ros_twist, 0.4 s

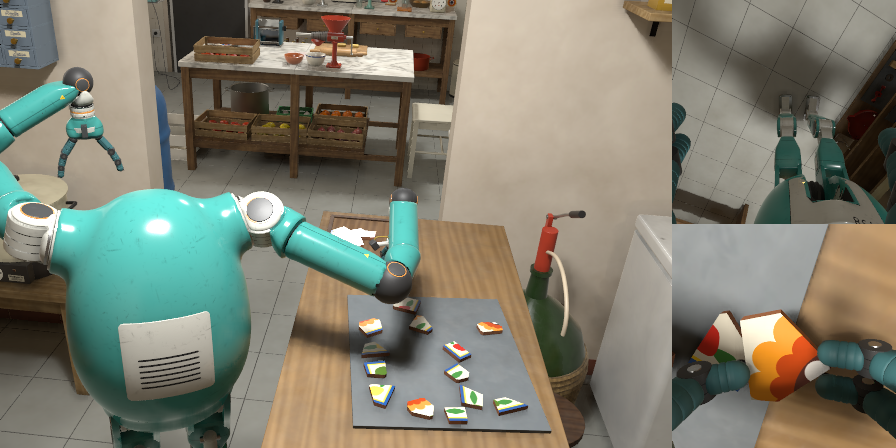R 50 -622 69, 0 0 -100, 100 2 0, 40, tips 0 -30 130, 12 28 131, -12 27 130. L 420 128 314, 0 0 -100, 0 -100 0, 126, tips 0 75 145, 12 -74 147, -12 -74 147. Base. Camera -1276 41 993, 83 -30 -46, -32 -95 4

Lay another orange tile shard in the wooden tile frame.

right_twist: {linear: {x: 0.273, y: -0.042, z: -0.001}, angular: {x: 0.00, y: 0.01, z: 0.56}}
right_gripper: {position: 0.025}
right_thumb: {thumb_x: 0.000, thumb_y: 0.000, thumb_z: 0.000}
right_index: {index_x: 0.000, index_y: 0.000, index_z: 0.000}
right_middle: {middle_x: 0.000, middle_y: 0.000, middle_z: 0.000}
left_twist: {linear: {x: 0.000, y: 0.000, z: 0.000}, angular: {x: 0.00, y: 0.00, z: 0.00}}
left_gripper: {position: 0.126}
left_thumb: {thumb_x: 0.000, thumb_y: 0.000, thumb_z: 0.000}
left_index: {index_x: 0.000, index_y: 0.000, index_z: 0.000}
left_middle: {middle_x: 0.000, middle_y: 0.000, middle_z: 0.000}
cmd_vel: {linear: {x: 0.000, y: 0.000}, angular: {z: 0.000}}
